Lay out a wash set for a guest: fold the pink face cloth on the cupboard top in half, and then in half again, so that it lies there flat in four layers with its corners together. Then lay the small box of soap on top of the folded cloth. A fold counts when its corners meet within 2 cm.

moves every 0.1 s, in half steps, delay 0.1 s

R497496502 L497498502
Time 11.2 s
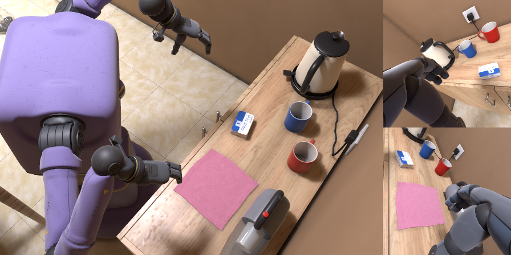C560 R474712333500600501600500510083t517489604i526592607m507592607e417715283 L495692430500600499401500489083t517511604i526408607m507408607e455666501

R497490502 L497490502e511514496
R494476501e503482501 L494474501499500498500e522526490
R494460501499500498500e504470502 L494460501e523526484
R497454502e498458501 L497456502e520520479
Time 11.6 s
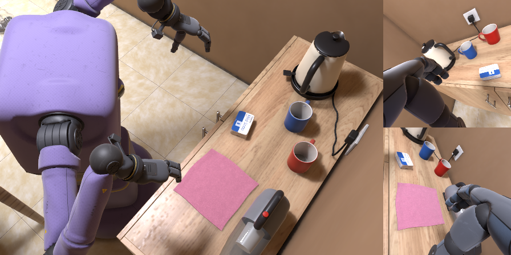C560 R474707333500600501600500510083t517489604i526592607m507592607e417711284 L495687430500600499401500489083t517511604i526408607m507408607e459669500

R499460503e496458500 L499460503e516518477
R501474502e498470501 L502476503e516530477
R501490502e503490501 L502494503e511534480
Re505500501 Le505522488
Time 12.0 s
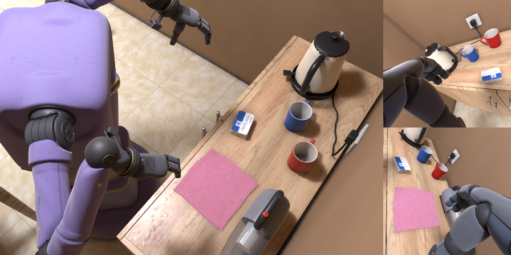C560 R474702333500600500600500510083t517489604i526592607m507592607e417706284 L495682430500600499401500489083t517511604i526408607m507408607e462675495

R498498501500500500500
L494494501500500500500
R495496503
R501504509500504500500t500509501i500491500m500491500 L497498502
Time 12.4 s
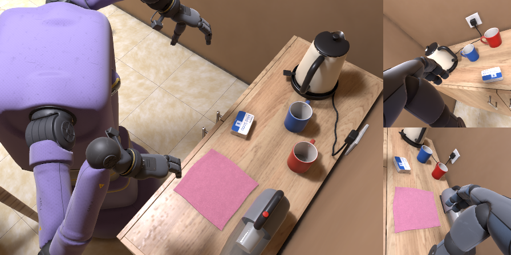C560 R474702333500600501600500510083t517489604i526592607m507592607e417706284 L495682430500600499401500489083t517511604i526408607m507408607e462675495

R512524521500516500500t500511501i500488500m500488500
R522540534500526500500t500512501i500488500m500488500
R524548541500530500500t500505500i500490500m500490500
R521546536500528500500t500506500i500495500m500495500
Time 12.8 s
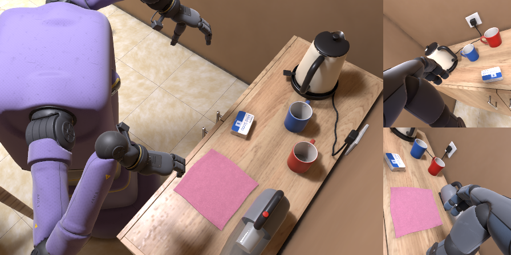C560 R479710339500600500600500493062t517501606i526579607m507579607e415693283 L495682430500600499401500489083t517511604i526408607m507408607e462675495

R510524522t500503500i500499500m500499500
Rt500511500i500495500m500498500
R498498501t500503500i500498500m500499500
Rt500509500i500493499m500496500
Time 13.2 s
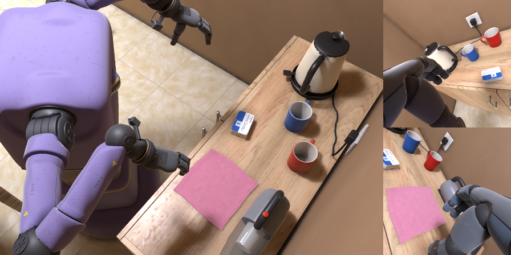C560 R481714342500600500599500486051t517508606i526575607m507575607e414684284 L495682430500600499401500489083t517511604i526408607m507408607e462675495

Rt500497500i500500499m500500499
R497498502500502500500i500501500m500501500
R497500499503504501500i500502500m500502500
R500504496503506501500
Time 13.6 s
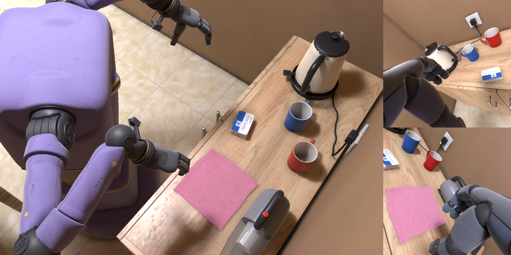C560 R481714342500600501599500485053t517506606i526575606m507575606e414685284 L495682430500600499401500489083t517511604i526408607m507408607e462675495

R500508493504508502500
R499510491505510501500
R501514490505512501500e500522496
R502518492506512503500e502514499
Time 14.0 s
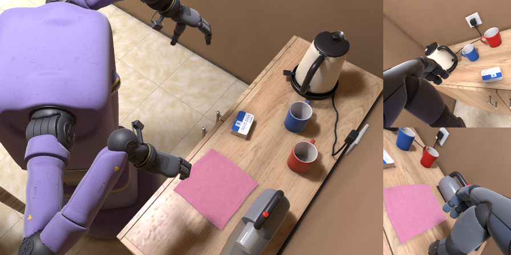C560 R482717340498600505597503478054t517506606i526575606m507575606e414690283 L495682430500600499401500489083t517511604i526408607m507408607e462675495

R502520492509514504500e501518502
R503526494510516506500e505524497
R503528494510518506500e508526502
R504534495510518506500
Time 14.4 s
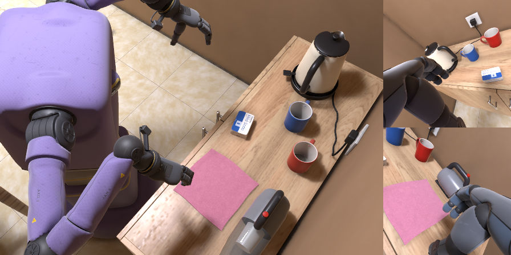C560 R483723338495599513594509467054t517506606i526575606m507575606e415695283 L495682430500600499401500489083t517511604i526408607m507408607e462675495

R505534501509518504500
R506536506508516507500
R506536510508516507500 L498496504
R509536516508516507500
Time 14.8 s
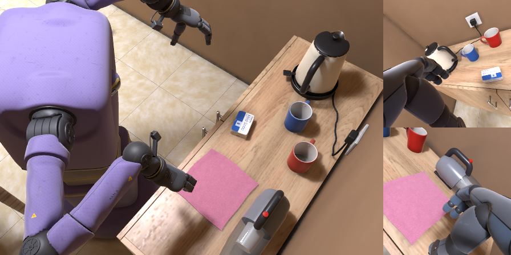C560 R485731340493598520588516456054t517506606i526575606m507575606e416684284 L495682430500600499401500489083t517511604i526408607m507408607e462675495

R511538519507514508500
R510538524504512507500
R507536528503512505500e553478523
R509532532502512503500
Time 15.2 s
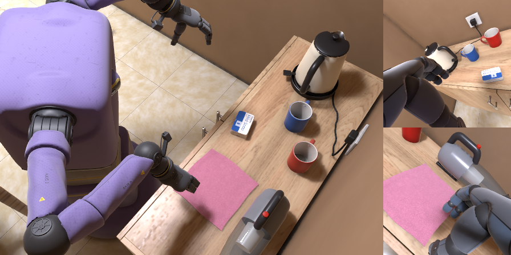C560 R488740345490596525582522448054t517506606i526575606m507575606e425674289 L496682430500600499401500489083t517511604i526408607m507408607e462675495

R509532532500510504500
R509528536498508504500
R509526536494506501500
R510524533493506500500
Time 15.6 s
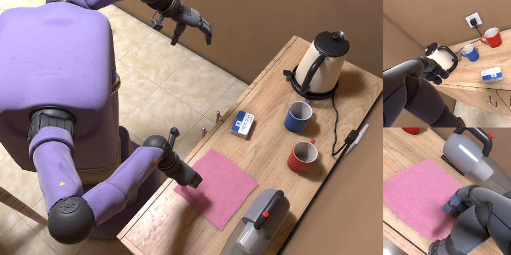C560 R491748352489597523578523442054t517506606i526575606m507575606e438667298 L496682430500600499401500489083t517511604i526408607m507408607e462675495

R508520530493506500500 L497498502
R507516528490504499500
R507514528489504497500
R508512525488504495500
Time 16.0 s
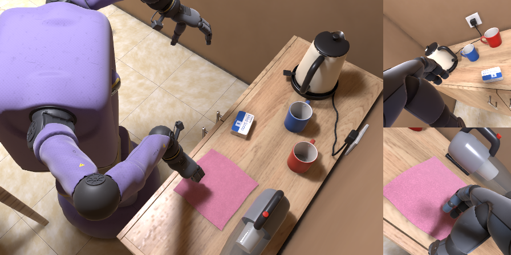C560 R493752358491598517576518438054t517506606i526575606m507575606e449664309 L496682430500600499401500489083t517511604i526408607m507408607e462675495

R508508521487504494500
R507506517487502494500
R505504513490502494500
R506502510490502494500e523528507
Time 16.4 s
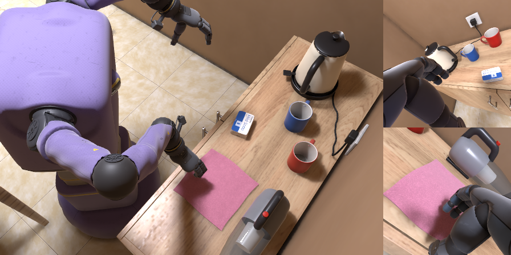C560 R495754362495600508575509435054t517506606i526575606m507575606e457663318 L496682430500600499401500489083t517511604i526408607m507408607e462675495

R505500509490502494500
R505500504492502493500
R504496507493500495500
R500498504494500497500
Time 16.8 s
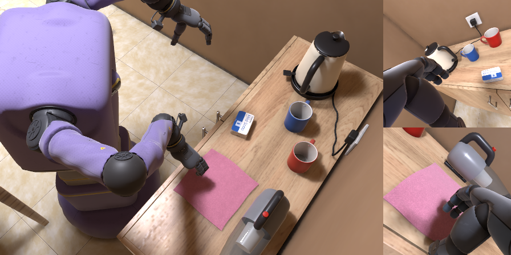C560 R497755363499600502575502434054t517506606i526575606m507575606e460666320 L496682430500600499401500489083t517511604i526408607m507408607e462675495

R499498503
R498498501499500498500
hold
hold
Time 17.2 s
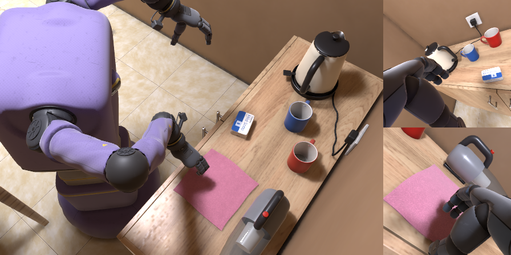C560 R497755363501600500575500434054t517506606i526575606m507575606e461666321 L495682430500600499401500489083t517511604i526408607m507408607e462675495

hold
hold
R496496500
hold
R496496500
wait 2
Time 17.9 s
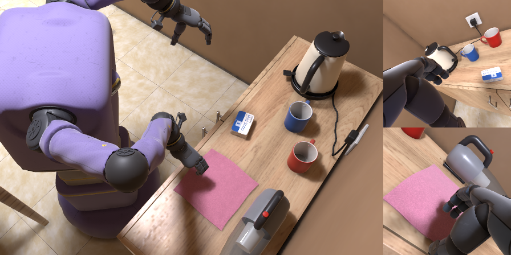C560 R496755363501600500575500434054t517506606i526575606m507575606e461666321 L496682430500600499401500489083t517511604i526408607m507408607e462675495

Ri500495500m500495500
Ri500489500m500489500
hold
Rt500501500i500493500m500493500
Ri500497500m500497500
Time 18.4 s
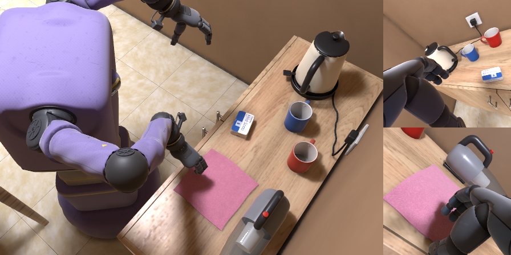C560 R496755363501600500575500434044t517505606i526565606m507565606e460666321 L496682430500600499401500489083t517511604i526408607m507408607e462675495

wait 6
R499496503
R500496504
R499496503
hold
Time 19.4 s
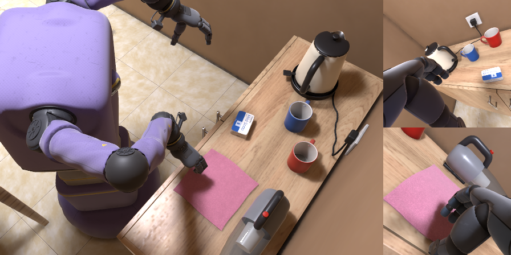C560 R497755363501600500575500434042t517506606i526564606m507564606e461666321 L496682430500600499401500489083t517511604i526408607m507408607e462675495

hold
R486464485500492500500e470504457
R475430468500484500500e437498423
R467414459500480500500
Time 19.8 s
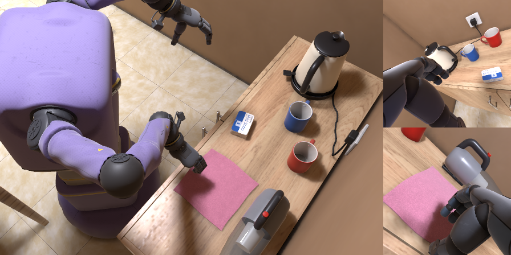C560 R494747360500600500578500438042t517506606i526564606m507564606e454665312 L496682430500600499401500489083t517511604i526408607m507408607e462675495

R467410459500478500500
R467410459498478501500
R467410459498480501500
R467410459500480500500
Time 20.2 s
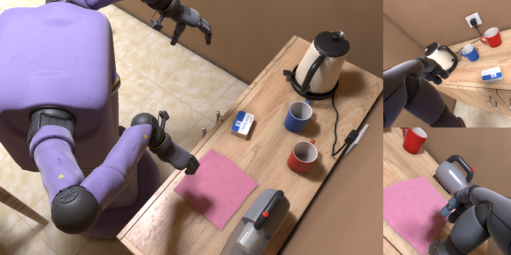C560 R487728350500600500587500451042t517506606i526564606m507564606e432666296 L496682430500600499401500489083t517511604i526408607m507408607e462675495

R468414461500478500500
R470420464498480501500
R475430468498484501500
R485458483497490499500
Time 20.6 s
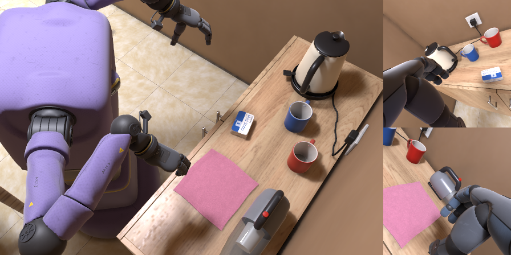C560 R481711342500600501594500465042t517506606i526564606m507564606e418678286 L495682430500600499401500489083t517511604i526408607m507408607e462675495

R494484497
hold
hold
hold
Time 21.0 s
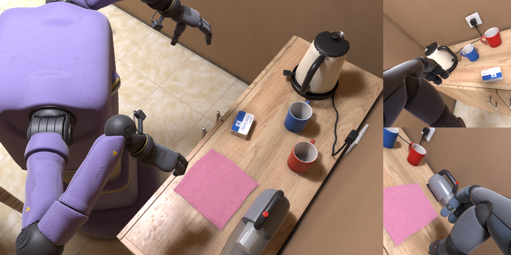C560 R481709341500600500594500466042t517506606i526564606m507564606e417679286 L496682430500600499401500489083t517511604i526408607m507408607e462675495

R497498499
R497500499501502502500
R498500497503504501500
R499502494504506500500
R499506494505508501500
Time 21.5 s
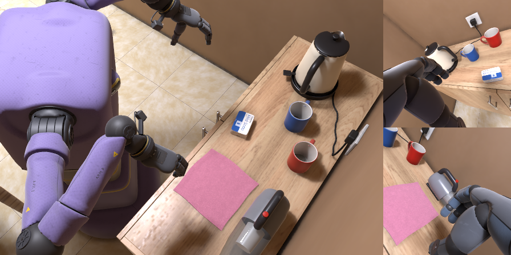C560 R481710340500600501593501464042t517506606i526564606m507564606e417681285 L496682430500600499401500489083t517511604i526408607m507408607e462675495

R498508492505508501500e494506497
R498510489508510502500e494512497
R498510489510512501500e493516495
R498514489511514503500
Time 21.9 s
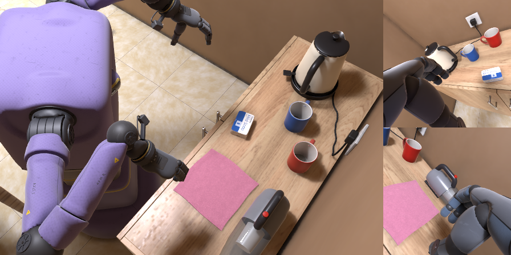C560 R481713338498600507591505458042t517506606i526564606m507564606e415684284 L495682430500600499401500489083t517511604i526408607m507408607e462675495

R500518488511516503500
R501522490512516505500
R500524493512516505500e498522497
R499526494515516505500e500526500
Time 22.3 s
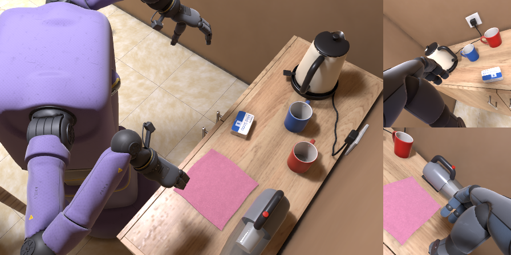C560 R482717336497599517585512448042t517506606i526564606m507564606e415691283 L496682430500600499401500489083t517511604i526408607m507408607e462675495

R501528497515516505500e501530497
R503532501515516505500e504532500
R504534507516516507500
R504534511517514509500
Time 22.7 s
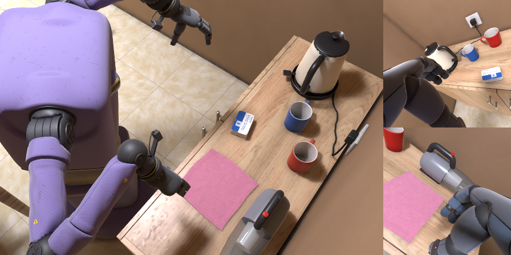C560 R483725335495596529577522440042t517506606i526564606m507564606e416698283 L496683430500600499401500489083t517511604i526408607m507408607e462676494

R503534517514512508500
R504538523514512508500
R505538529515512510500
R507536535513510511500
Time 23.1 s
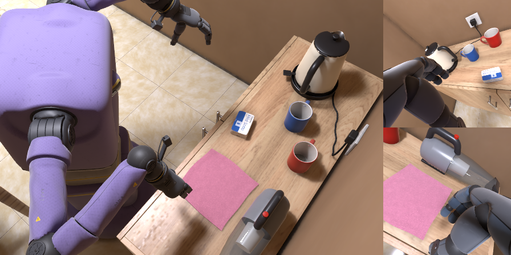C560 R484733340492591540569534436042t517506606i526564606m507564606e417687284 L495682430500600499401500489083t517511604i526408607m507408607e462676494

R508534542511508510500
R508534546510506508500
R509532551508504509500
R508528553505504509500
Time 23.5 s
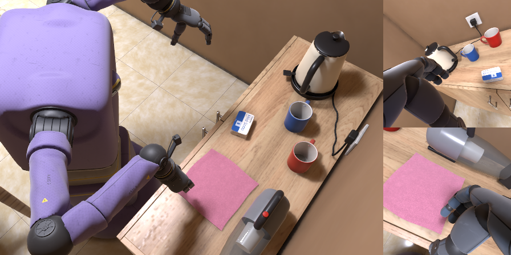C560 R487742349487587547563544436042t517506606i526564606m507564606e428672291 L496682430500600499401500489083t517511604i526408607m507408607e462676494

R506526559502502508500
R505524560500500507500
R504522558497500506500
R504520555494498506500
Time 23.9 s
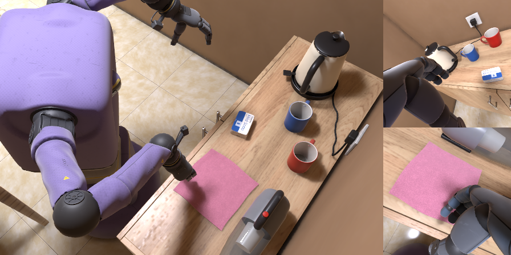C560 R488748362482586548559548435042t517506606i526564606m507564606e443664303 L496682430500600499401500489083t517511604i526408607m507408607e462676494

R503518554490498503500
R501514550489498502500
R501512546486498499500
R501512541483498498500
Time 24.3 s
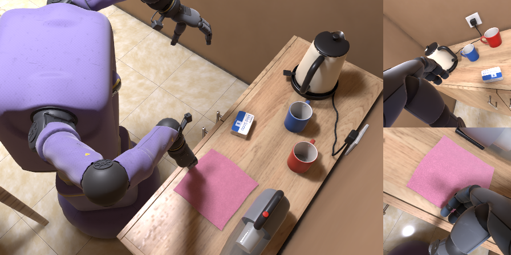C560 R489752373479589541559545433042t517506606i526564606m507564606e455660318 L496682430500600499401500489083t517511604i526408607m507408607e462676494

R501510534482498497500e544508551
R504508527480498493500
R505506520479498492500
R506504515479498492500
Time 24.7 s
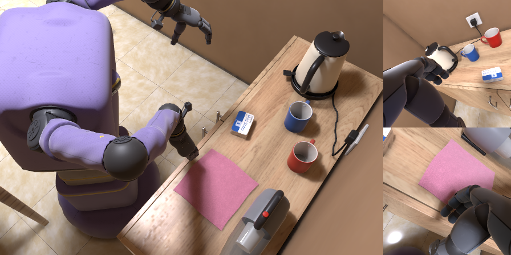C560 R490755380482595527561532428042t517506606i526564606m507564606e463662329 L495682430500600499401500489083t517511604i526408607m507408607e462675494

R510502508480500489500
R511500503479502487500
R512498500476502486500
R514494496478500485500
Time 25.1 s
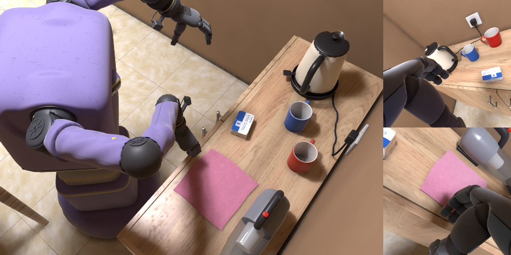C560 R493756381490599511563515424042t517506606i526564606m507564606e469674330 L496682430500600499401500489083t517511604i526408607m507408607e462675495

R514492492479500484500
R515490489479502484500e513544506
R515488486480502486500e509538504
R515488486483502487500e504516502
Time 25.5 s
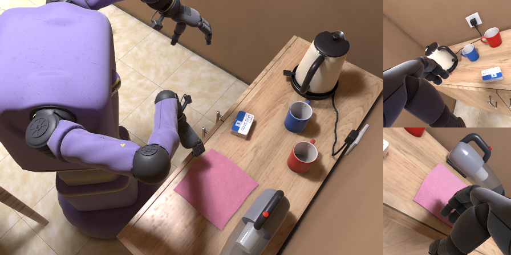C560 R497755378501600495562496422042t517506606i526564606m507564606e472683331 L495682430500600499401500489083t517511604i526408607m507408607e462675495

R514486487485502486500
R512486488485502486500
R512486488486502487500e497492499 Le497498499
R510484489489502490500e490472499
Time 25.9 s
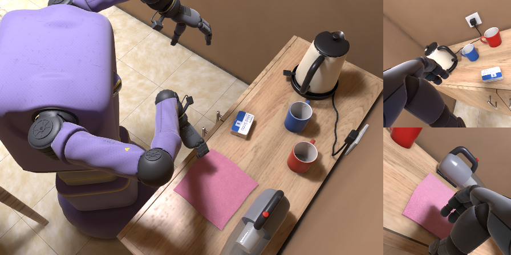C560 R501753375511598484560481422042t517506606i526564606m507564606e473687331 L496683430500600499401500489083t517511604i526408607m507408607e462676494

R507486492488502491500
R506494494489504493500e502480524 Le501502502
R507496496493502495500e501464525
R503490501
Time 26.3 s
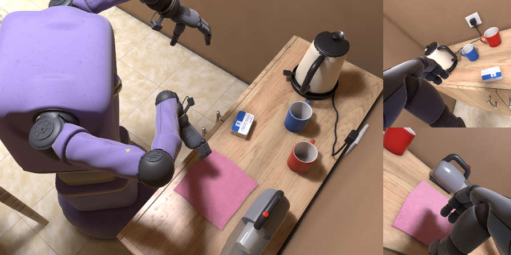C560 R503750372516596479558473423042t517506606i526564606m507564606e473686331 L496682430500600499401500489083t517511604i526408607m507408607e462675495

Re504476527 Le502504499
R501498502e499458526
Re495444526
Re495448526
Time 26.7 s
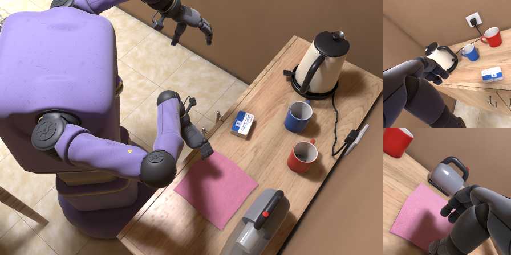C560 R504750372517596477557471423042t517506606i526564606m507564606e474689331 L496682430500600499401500489083t517511604i526408607m507408607e462675495

hold
hold
Re496448525
Re496450525
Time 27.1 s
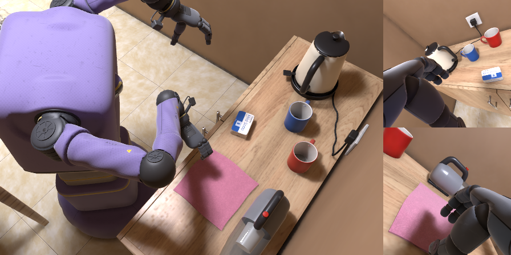C560 R503750372517596476557471423042t517506606i526564606m507564606e474689331 L495682430500600499401500489083t517511604i526408607m507408607e462675495

R496498505e496450525
R495500507501498502500e493480500
R491504512503498505500e490470499
R488506516504498507500e499470522
R489510520505496509500e493478500
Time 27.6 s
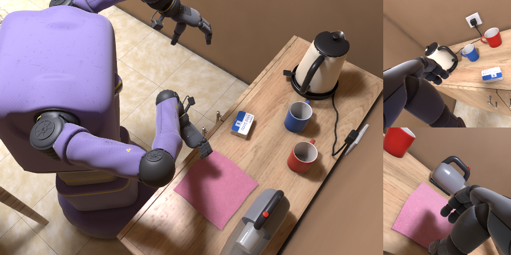C560 R502750373515597480560475424042t517506606i526564606m507564606e473687331 L495682430500600499401500489083t517511604i526408607m507408607e462674495

R487510526505494509500
R484510528506494510500e504510514
R484512528508494514500e495484499
R482504529511492515500e487468498
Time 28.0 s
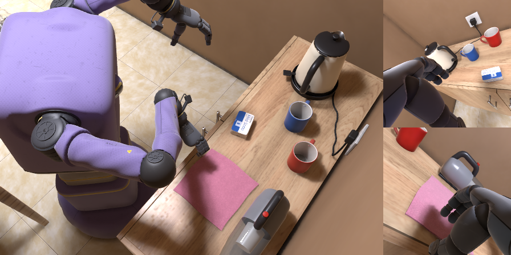C560 R500753378508599487565485426042t517506606i526564606m507564606e474689331 L496683430500600499401500489083t517511604i526408607m507408607e462675494

R477510532511492515500e490472499
R478512534512490516500e490476499
R481510534512490516500e490474499
R478506534512490516500e490474499
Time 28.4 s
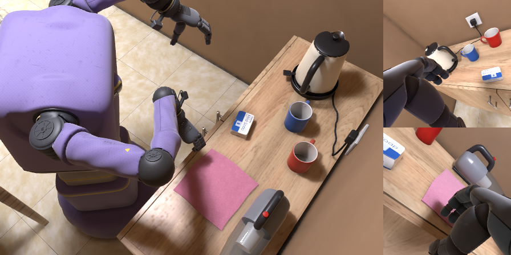C560 R495756385496600498572501431042t517506606i526564606m507564606e473687331 L495682430500600499401500489083t517511604i526408607m507408607e462674495

R478502534515490517500
R480500530516488516500
R482498524519486517500
R482492520522488515500
